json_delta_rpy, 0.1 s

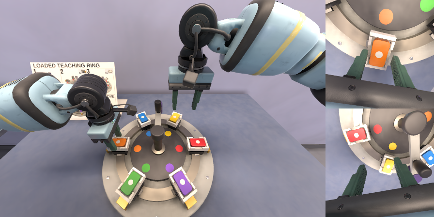R 491 -72 220, -1 0 -100, -1 100 0, 54. L 436 172 98, 0 -1 -100, -100 0 0, 46. Base. Head 0 41. Camera 214 -1 450, 75 0 -66, 0 -100 0

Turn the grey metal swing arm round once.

{"right": {"position": {"x": 8.1, "y": 15.1, "z": 6.1}}, "left": {"position": {"x": -6.2, "y": 13.3, "z": 8.0}}}
